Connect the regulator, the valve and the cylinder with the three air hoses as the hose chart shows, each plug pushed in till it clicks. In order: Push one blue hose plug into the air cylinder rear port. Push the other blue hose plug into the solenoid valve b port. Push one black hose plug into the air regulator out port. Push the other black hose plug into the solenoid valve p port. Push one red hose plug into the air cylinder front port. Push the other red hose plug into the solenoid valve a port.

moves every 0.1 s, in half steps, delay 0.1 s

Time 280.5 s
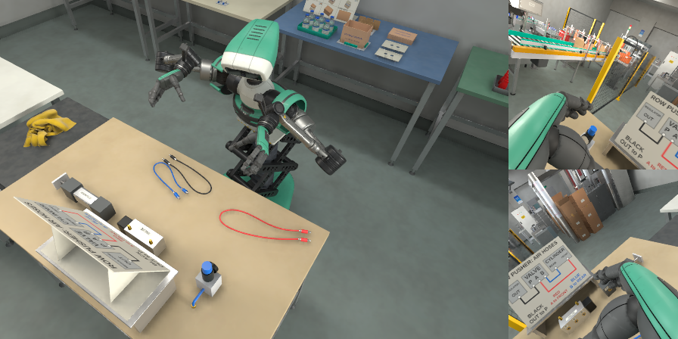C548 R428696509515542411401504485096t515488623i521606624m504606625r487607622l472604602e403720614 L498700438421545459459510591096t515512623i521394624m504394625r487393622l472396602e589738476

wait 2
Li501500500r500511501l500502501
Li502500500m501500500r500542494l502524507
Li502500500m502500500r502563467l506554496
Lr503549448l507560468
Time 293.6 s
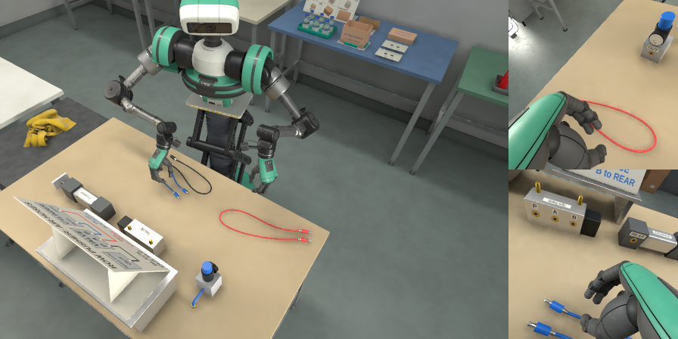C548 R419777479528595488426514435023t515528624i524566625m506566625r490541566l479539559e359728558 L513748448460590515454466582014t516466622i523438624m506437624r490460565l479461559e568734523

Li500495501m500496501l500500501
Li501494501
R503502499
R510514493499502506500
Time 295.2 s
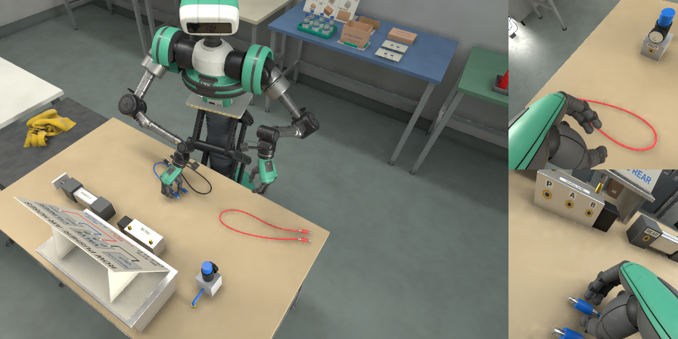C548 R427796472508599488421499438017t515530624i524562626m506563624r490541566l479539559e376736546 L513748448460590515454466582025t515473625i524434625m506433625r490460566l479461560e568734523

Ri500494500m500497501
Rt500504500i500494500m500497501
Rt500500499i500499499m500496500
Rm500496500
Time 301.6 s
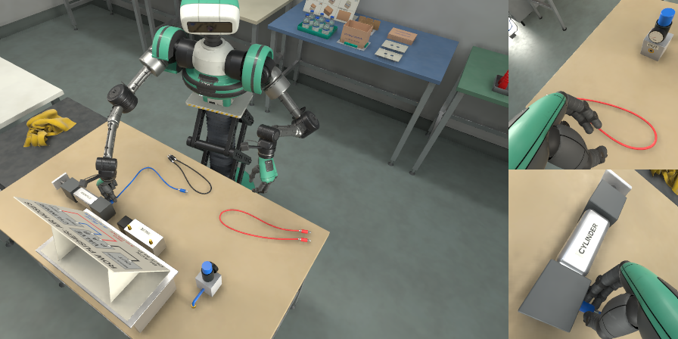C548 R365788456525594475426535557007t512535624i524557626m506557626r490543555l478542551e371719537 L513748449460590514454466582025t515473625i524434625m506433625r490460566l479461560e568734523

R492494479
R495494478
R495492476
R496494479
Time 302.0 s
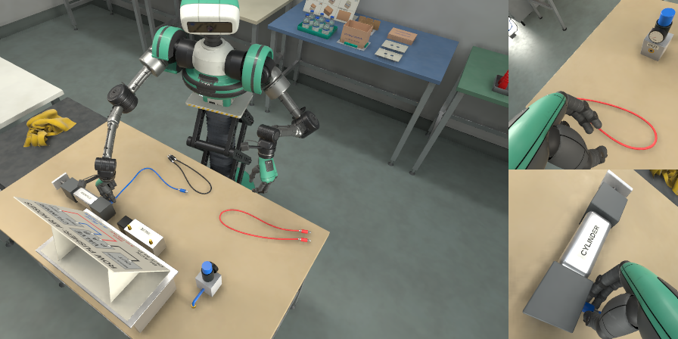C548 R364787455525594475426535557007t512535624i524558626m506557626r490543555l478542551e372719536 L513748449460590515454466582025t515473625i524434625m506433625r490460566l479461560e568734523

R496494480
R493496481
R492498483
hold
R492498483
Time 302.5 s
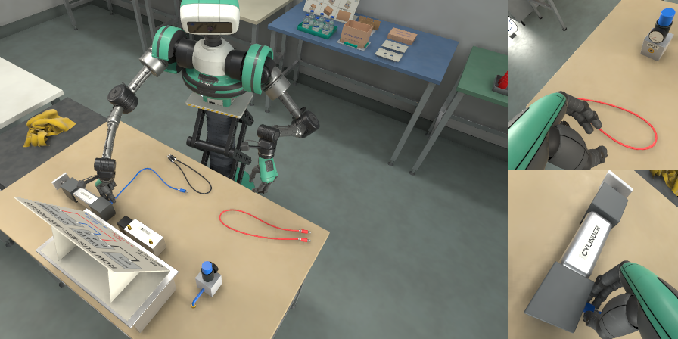C548 R364787455525594475426535557007t512535624i524558626m505557626r490543555l478542551e372719535 L513748449460590514454466582025t515473625i524434625m506433625r490460566l479461560e568734523

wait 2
R494498489
R496498494
R496498498
R499498502t504518494i498489496m500490496
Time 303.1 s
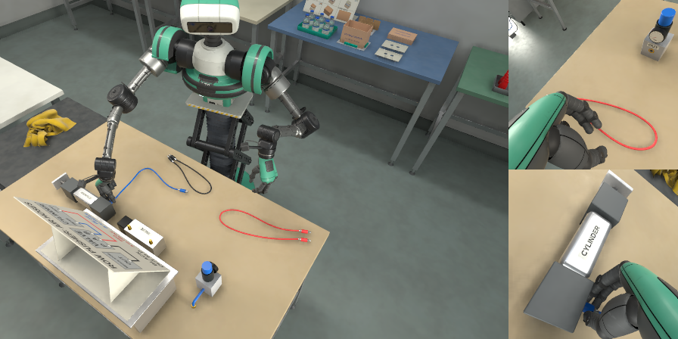C548 R364787455525593474426535557007t513535624i524558626m506557626r490543555l478542551e371719537 L513748448460590515454466582025t515473625i524434625m506433625r490460566l479461560e568734523

Rt501506499i499496499m500497499
Rt499500500i500501500m500501500
Rt499499500i500502500m499502500
R498500499i500502500m500502500
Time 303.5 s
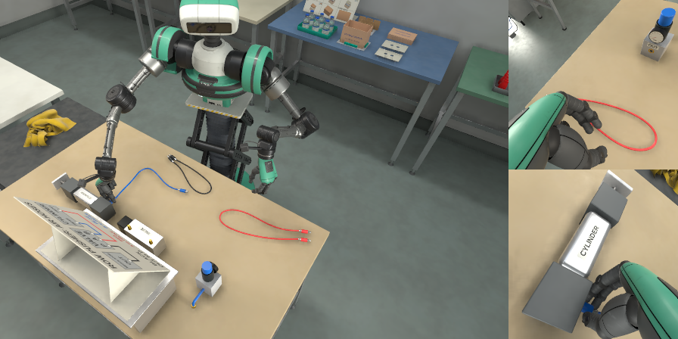C548 R364787455525593474426536556010t513533625i525559627m506558626r490543555l478542551e370719537 L513748448460590515454466582025t515473625i524434625m506433625r490460566l479461560e568734523

Rt500498500i499502500m500502500
Rt501495499i499506499m500506499r500499501l500499501
Rt502493499i500507499m500508499r500499502
Rt502496500i500505500m500505500r500500505l501498505
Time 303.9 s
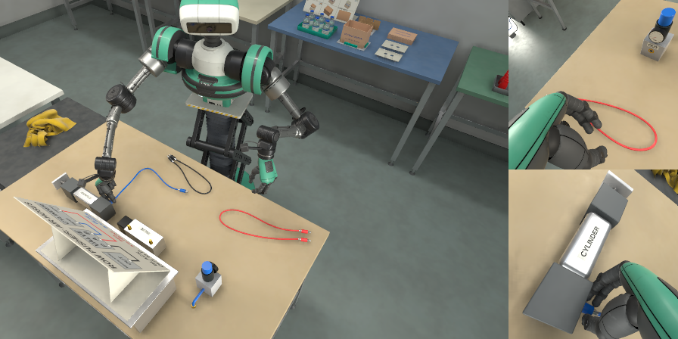C548 R364787455525593473426536556021t513528624i524565626m506564625r490542557l478541551e370719538 L513748448460590515454466582025t515473625i524434625m506433625r490460566l479461560e568734523

Rt501499500i500501500m501502500r500499504l501499504
R502496501i500500499r500498507l501499506
R499478506t501500500i500500499r500499505
R499458513i500501500m500501500r500500504l500499503
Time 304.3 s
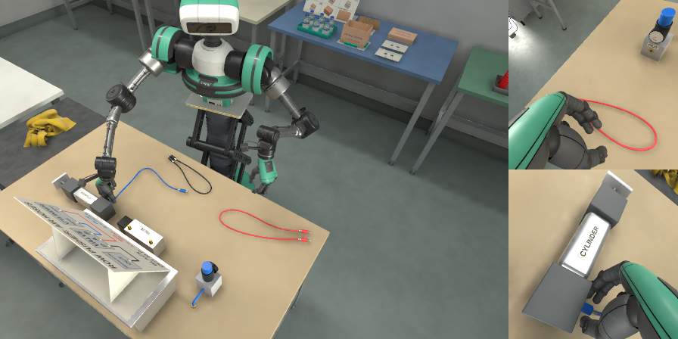C548 R364785456525593473425536556024t514527624i524566625m506566625r490540564l479539558e369719538 L513748448460590515454466582025t515473625i524434625m506433625r490460566l479461560e568734523

R507442529r500500502
R520436544500496500500l500500501
R541448551498478504500e455490548
R560468547496458509500
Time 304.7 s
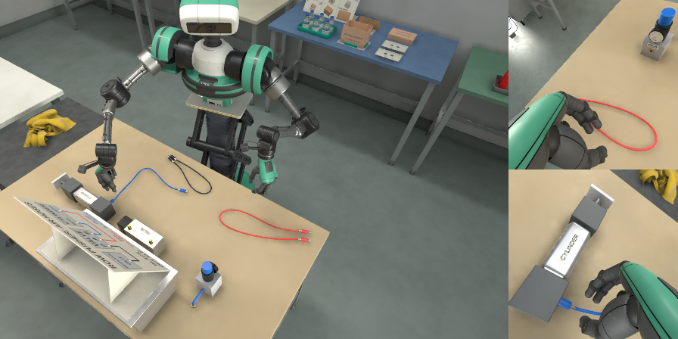C548 R368773464525593474421535550025t515527624i524567625m506567625r490540566l478539559e360717547 L513748448460590515454466582025t515473625i524434625m506433625r490460566l479461560e568734523

R570488534497444512500
R575504523496438514500
R573510518494436513500
R571510519492436512500
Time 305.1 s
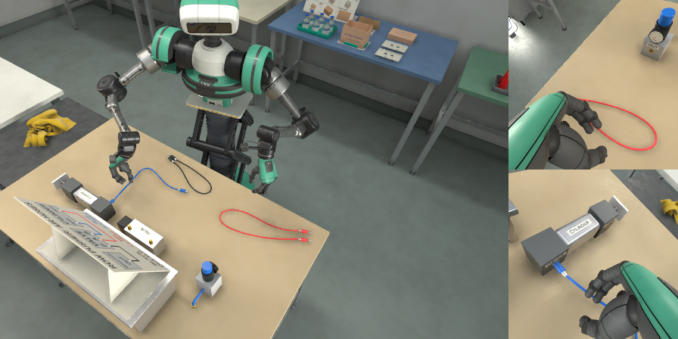C548 R384772470525595481404527509025t515527624i524567625m506567625r490540566l478539560e356718552 L513748448460590515454466582025t515473625i524434625m506433625r490460566l479461560e568734523

R572510521491436511500e488496517
R572510521489436510500
R571510519488436508500
R571512519488436508500
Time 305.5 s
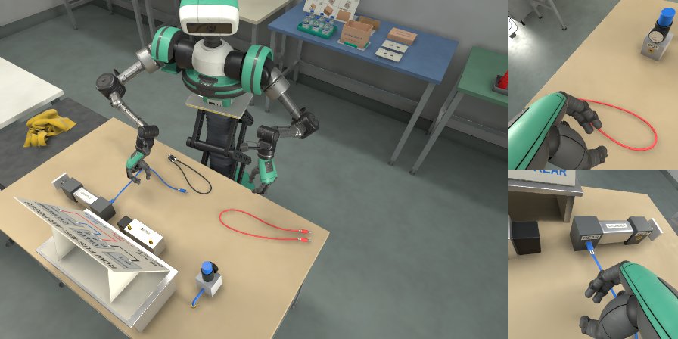C548 R399775475525596485410517461025t515527624i524567625m506567625r490540566l478539560e354718556 L513748448460590515454466582025t515473625i524434625m506433625r490460566l479461560e568734523

R571510519484436506500
R571510519483438503500e490496522
R568510520486440502500e490494517
R562508519486444502500
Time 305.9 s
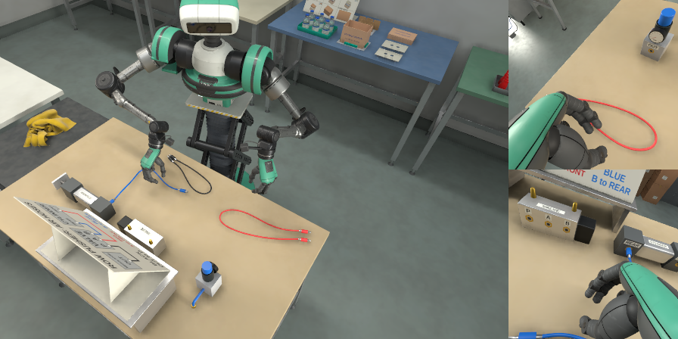C548 R415777480527595487438507422025t515527624i524567625m506567625r490540566l478539560e352717560 L513748448460590515454466582025t515473625i524434625m506433625r490460566l479461560e568733523

R548508515488454501500
R533504508493468501500
R518502504496484500500
hold
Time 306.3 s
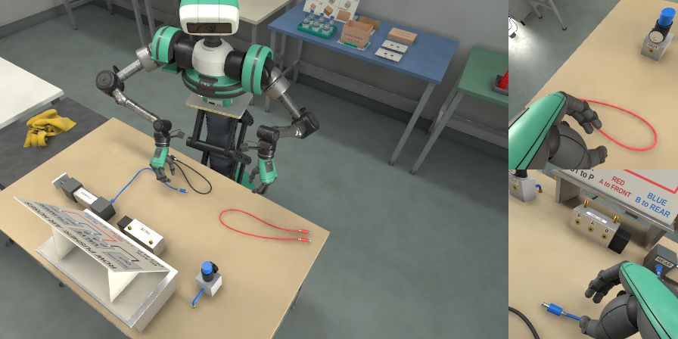C548 R423778482529595488460501409025t515527624i524567625m506567625r490540566l478539560e352718562 L513748448460590515454466582025t515473625i524434625m506433625r490460566l479461560e568734523

hold
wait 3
R498500499
hold
hold
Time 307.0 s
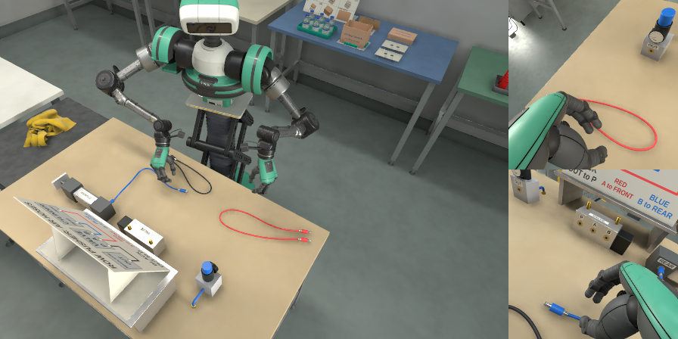C548 R423778482529595488459501409025t515527624i524567625m506567625r490540566l478539560e351718562 L513748448460590515454466582025t515473625i524434625m506433625r490460566l479461560e568734523

hold
R511512494502500505500
R525526489504500511500
R538536484505500513500
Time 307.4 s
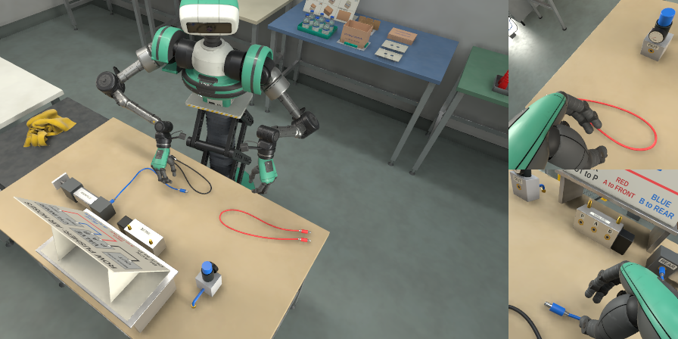C548 R425781481526596489459501409025t515527624i524567625m506567625r490540566l478539560e354720559 L513748448460590515454466582025t515473625i524434625m506433625r490460566l479461560e568734523

R541542481507500514500e543524447
R535544485505500513500e540520454
R522540490502500510500
R511534496
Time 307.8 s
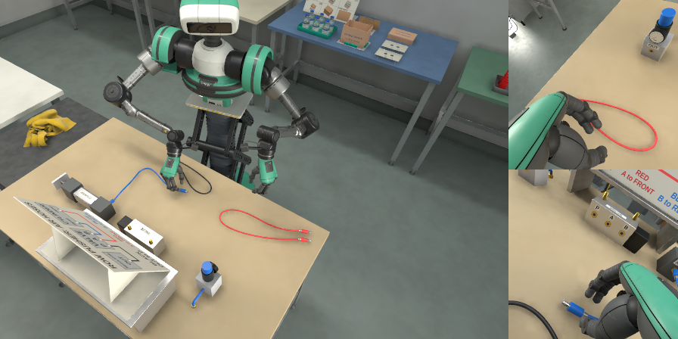C548 R432791478517598493459500409025t515527624i524567625m506567625r490540566l478539560e363725549 L513748448460590515454466582025t515473625i524434625m506433625r490460566l479461560e568734523

R504526502
R501520503
R500514500t500502500i500497500m500497500
R500508500t500504500i500495500m500495500
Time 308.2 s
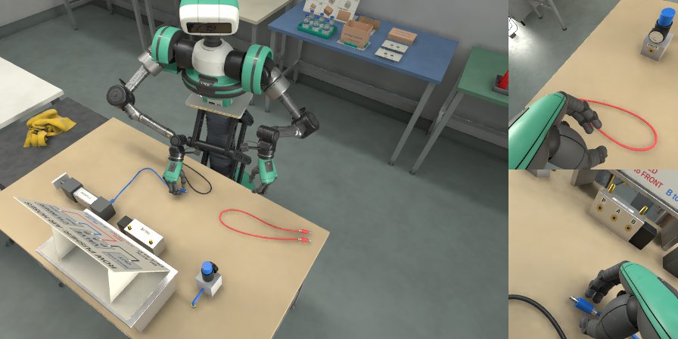C548 R432795477516598493460500409024t515527624i524566625m506566625r490540566l478539560e365727550 L513748448460590515454466582025t515473625i524434625m506433625r490460566l479461560e568734523

Rt500504500i500495500
Rt500504500i500495500m500496500
Rt500503500i500495500m500496500
Rt500503500i500495500m500496500
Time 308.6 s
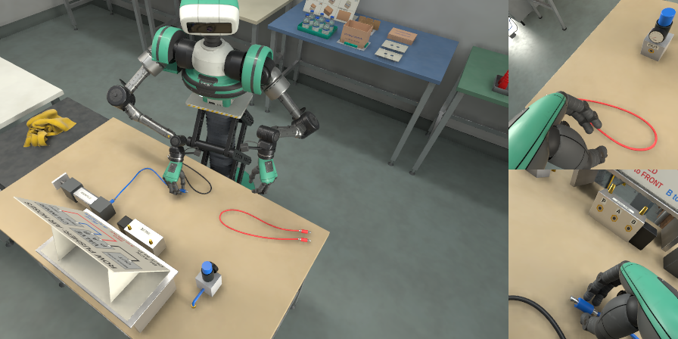C548 R432795477516598492460500409013t515532624i524560626m506561625r490540566l478539560e365727550 L513748448460590515454466582025t515473625i524434625m506433625r490460566l479461560e568734523

Rt500504500i500494500m500496501
Rt500499500i500500499m500497501
Rt500501500i499498499m500501501
Rt501510497i499494498m500498499r500500499l501500499
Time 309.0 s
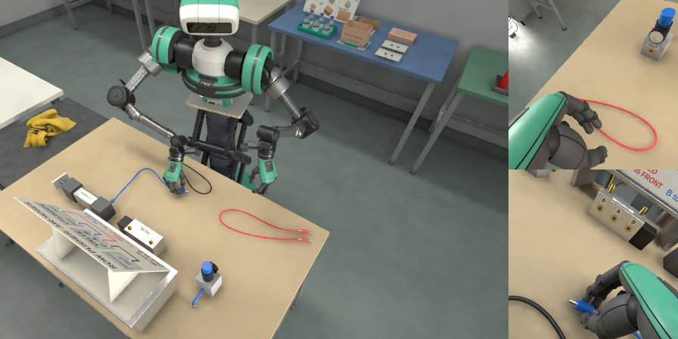C548 R432795477516598492460500409012t515531625i524558625m506558625r490540566l478539560e365727550 L513748448460590515454466582025t515473625i524434625m506433625r490460566l479461560e568734523

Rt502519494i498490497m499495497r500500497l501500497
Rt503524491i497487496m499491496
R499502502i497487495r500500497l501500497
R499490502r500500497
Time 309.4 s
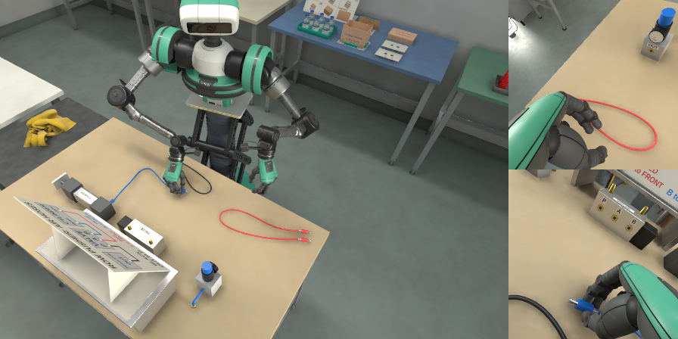C548 R432795477516598493460500409008t515534624i524557626m506557624r490540563l479539556e365727550 L513748448460590515454466582025t515473625i524434625m506433625r490460566l479461560e568734523

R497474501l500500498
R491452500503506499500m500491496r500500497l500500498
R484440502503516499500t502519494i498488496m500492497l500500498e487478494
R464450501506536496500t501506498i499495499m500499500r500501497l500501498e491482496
